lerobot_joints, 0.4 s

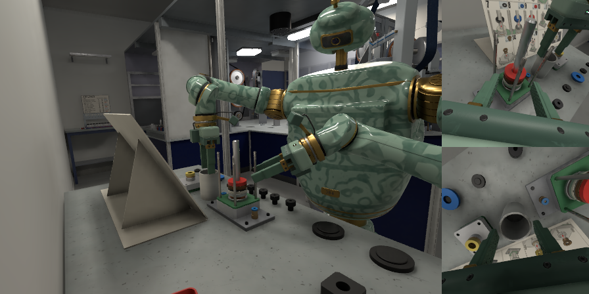R joints 128 47 -115 112 -104 93 -126, 485 -219 945, 2 1 -100, 38 92 2, 61. L joints 73 33 -75 132 44 -66 -114, 467 -42 956, 55 -72 -43, -80 -60 0, 56. Torso joints 236. Base. Camera 893 317 1125, -64 -74 -18, -75 66 -5
{"right_j1.pos": 128.3, "right_j2.pos": 46.8, "right_j3.pos": -115.0, "right_j4.pos": 111.7, "right_j5.pos": -103.9, "right_j6.pos": 92.8, "right_j7.pos": -125.5, "right_grip.pos": 55, "left_j1.pos": 72.6, "left_j2.pos": 33.4, "left_j3.pos": -74.6, "left_j4.pos": 132.4, "left_j5.pos": 43.6, "left_j6.pos": -66.0, "left_j7.pos": -113.5, "left_grip.pos": 51, "t1.pos": 235.7, "forward.pos": 0.0, "left.pos": 0.0, "turn_left.pos": 0.0}

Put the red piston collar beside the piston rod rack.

{"right_j1.pos": 138.4, "right_j2.pos": 43.3, "right_j3.pos": -111.5, "right_j4.pos": 105.8, "right_j5.pos": -98.0, "right_j6.pos": 104.9, "right_j7.pos": -133.6, "right_grip.pos": 0, "left_j1.pos": 72.2, "left_j2.pos": 31.2, "left_j3.pos": -75.3, "left_j4.pos": 128.8, "left_j5.pos": 42.2, "left_j6.pos": -64.3, "left_j7.pos": -114.8, "left_grip.pos": 51, "t1.pos": 235.7, "forward.pos": 0.0, "left.pos": 0.0, "turn_left.pos": 0.0}
